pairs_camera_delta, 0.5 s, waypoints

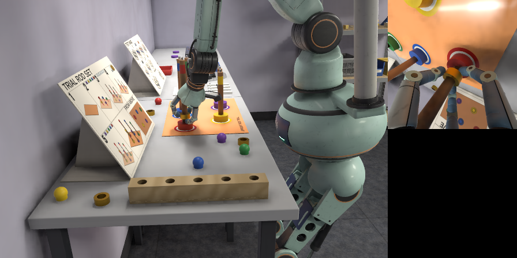R -32 -49 1216, -24 63 74, -52 56 -64, 31, tips 0 -24 146, 19 11 146, -21 12 146. Base. Camera 433, -4 -93 -35

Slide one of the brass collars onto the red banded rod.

position x=+0 y=+0 z=+0 grip=-1 thumb thumb_x=+0 thumb_y=+0 thumb_z=+0 index index_x=+0 index_y=-1 index_z=+0 middle middle_x=+0 middle_y=+0 middle_z=+0 | base forward=+0 left=+0 turn_left=+0.0
